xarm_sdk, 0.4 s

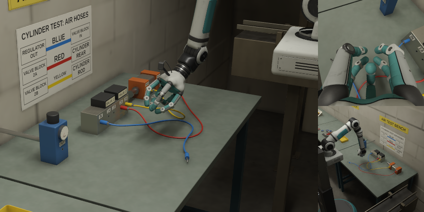R 564 117 131, 34 65 -68, 28 -76 -59, 26, tips 0 -28 146, 27 -9 147, 9 11 146, 12 -17 93, -13 -4 146. Base. Camera -55 1714 826, 33 -87 -37, -93 -37 3
arm.set_servo_cartesian([563.9, 117.4, 130.9, -138.8, -26.1, -0.9])
arm.set_gripper_position(141)
arm.move_thumb(0.0, -28.0, 146.3)
arm.move_index(27.1, -8.9, 146.9)
arm.move_middle(8.6, 11.4, 146.5)
arm.move_ring(12.2, -17.0, 93.3)
arm.move_little(-13.3, -4.5, 146.5)
base.move(0.0, 0.0, 0.0)

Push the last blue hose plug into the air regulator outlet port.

arm.set_servo_cartesian([527.0, 113.0, 126.3, -138.5, -25.9, 15.9])
arm.set_gripper_position(143)
arm.move_thumb(0.0, -28.1, 146.3)
arm.move_index(27.3, -8.8, 146.8)
arm.move_middle(9.2, 11.7, 146.8)
arm.move_ring(12.2, -16.9, 93.2)
arm.move_little(-13.3, -4.3, 146.5)
base.move(0.1, 0.0, 0.0)
